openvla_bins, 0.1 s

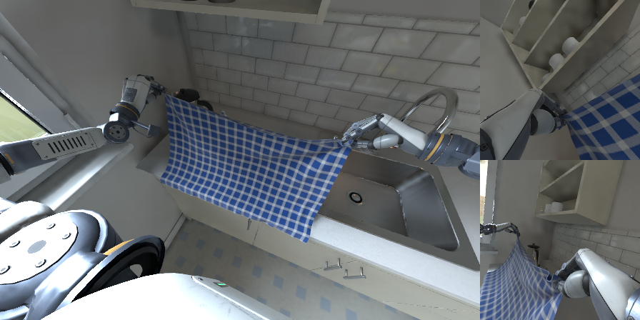R 281 -50 421, -66 24 71, -27 -96 7, 0, tips 14 41 125, 22 50 126, 4 48 126, -12 47 122, -27 49 109. L -271 -238 544, 16 -41 90, -14 89 43, 0, tips 15 -47 124, 28 -50 126, 3 -48 126, -13 -47 122, -28 -49 109. Head 22 52. Camera 1526, 0 -61 -79

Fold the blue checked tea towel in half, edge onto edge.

128 132 135 129 128 127 0 128 128 128 128 128 128 128 128 128 128 128 128 128 128 128 129 132 135 126 128 128 0 128 128 128 128 128 128 128 128 128 128 128 128 128 128 128 128 128
